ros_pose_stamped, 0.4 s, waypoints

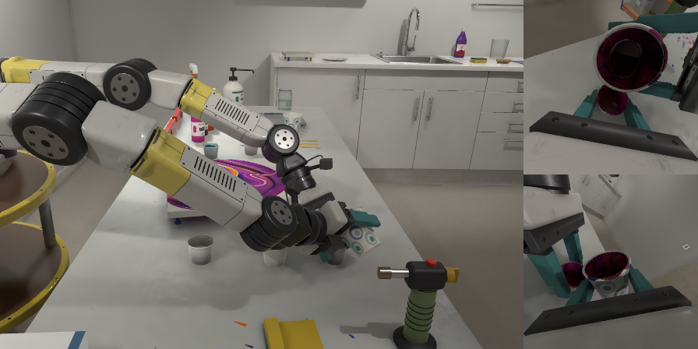R 962 -91 88, 76 55 -35, 56 -26 79, 65. L 919 -59 25, 45 -46 -77, -71 -71 0, 53. Camera 732 -889 522, 3 93 -36, 100 -2 2
right_pose: {position: {x: 0.9617, y: -0.0907, z: 0.0877}, orientation: {x: 0.564, y: 0.598, z: 0.559, w: 0.106}}
right_gripper: {position: 0.0648}
left_pose: {position: {x: 0.9191, y: -0.0590, z: 0.0248}, orientation: {x: 0.868, y: -0.360, z: 0.315, w: 0.132}}
left_gripper: {position: 0.0526}

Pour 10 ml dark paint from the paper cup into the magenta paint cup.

right_pose: {position: {x: 0.9608, y: -0.0907, z: 0.0921}, orientation: {x: 0.528, y: 0.625, z: 0.549, w: 0.168}}
right_gripper: {position: 0.0630}
left_pose: {position: {x: 0.9188, y: -0.0587, z: 0.0246}, orientation: {x: 0.869, y: -0.359, z: 0.315, w: 0.129}}
left_gripper: {position: 0.0511}
